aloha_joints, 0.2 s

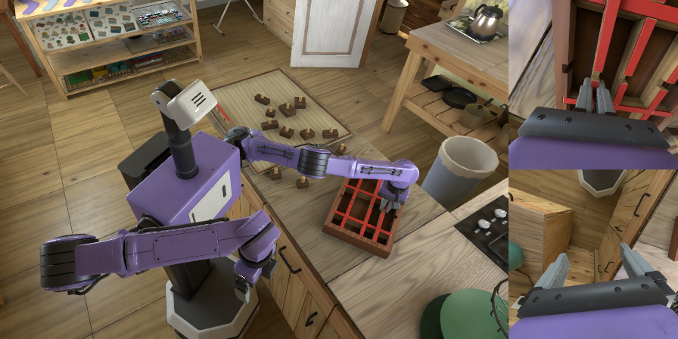R joints 170 31 41 106 4 -107 77, 392 -160 337, 0 0 -100, 0 100 0, 94. L joints 108 -6 -54 61 81 -85 76, 603 443 53, 0 0 -100, -100 -7 0, 11. Torso joints 760. Base. Camera 551 -412 1067, -36 56 -75, 84 54 0
[1.881, -0.105, -0.940, 1.059, 1.406, -1.483, 1.320, 0.12, 2.965, 0.544, 0.722, 1.848, 0.070, -1.862, 1.347, 1.00, 0.760, 0.000, 0.000, 0.000]

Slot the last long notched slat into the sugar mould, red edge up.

[1.875, -0.106, -0.937, 1.060, 1.406, -1.472, 1.314, 0.00, 2.966, 0.546, 0.721, 1.849, 0.069, -1.863, 1.347, 1.00, 0.760, 0.000, 0.000, 0.000]
